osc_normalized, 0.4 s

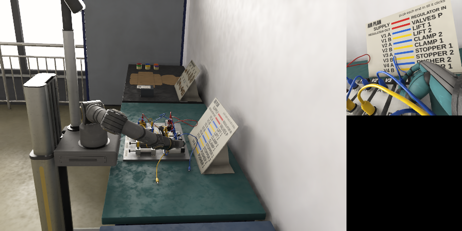R 487 103 72, 9 84 -53, 99 -13 -4, 2, tips 15 28 91, 16 47 93, 5 38 53. Base. Camera 299 -1295 832, 10 92 -39, 99 -9 6

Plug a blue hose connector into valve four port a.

[0.003, 0.002, 0.039, 0.000, 0.000, 0.000, 1.00, 0.000, 0.000, 0.000, 0.000, 0.000, 0.000, 0.000, 0.000, 0.000, 0.000, 0.000, 0.000]
